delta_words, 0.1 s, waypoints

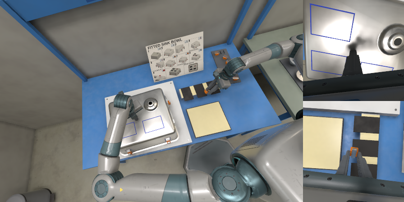R 277 929 454, -34 94 -9, -14 4 99, 23. L -209 832 248, -1 100 0, 82 1 57, 0. Base. Camera 1018, -12 91 39, 99 13 0

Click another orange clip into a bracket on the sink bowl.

R left 82 near 81 tipnear 3 ccw 3 tipleft 19 close 23 L right 4 down 18 cw 1 tipright 1 B500500500
